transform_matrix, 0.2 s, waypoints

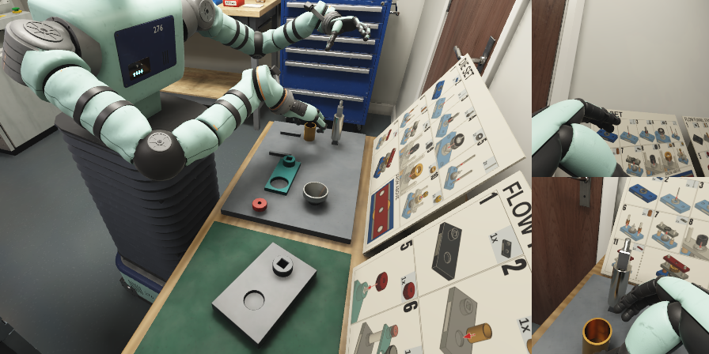R 492 150 70, -5 56 -83, 100 7 -1, 48, tips 13 9 105, 18 69 105, 3 69 106. L 520 300 251, 25 -89 -39, -90 -7 -42, 81, tips 13 10 103, 18 -89 104, 3 -89 105. Camera 741 -554 492, -37 68 -63, 88 47 -1
right matrix: -0.058 0.997 -0.047 0.492 0.826 0.075 0.559 0.150 0.561 -0.007 -0.828 0.070; gripper: 0.048; thumb: 0.013 0.009 0.105; index: 0.018 0.069 0.105; middle: 0.003 0.069 0.106
left matrix: -0.348 -0.903 0.251 0.520 -0.458 -0.070 -0.886 0.300 0.818 -0.423 -0.389 0.251; gripper: 0.081; thumb: 0.013 0.010 0.103; index: 0.018 -0.089 0.104; middle: 0.003 -0.089 0.105

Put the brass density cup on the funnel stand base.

right matrix: -0.058 0.997 -0.046 0.491 0.825 0.074 0.560 0.160 0.562 -0.005 -0.827 0.056; gripper: 0.046; thumb: 0.013 0.010 0.105; index: 0.018 0.068 0.105; middle: 0.003 0.068 0.105
left matrix: -0.348 -0.903 0.251 0.520 -0.457 -0.070 -0.886 0.300 0.818 -0.423 -0.389 0.251
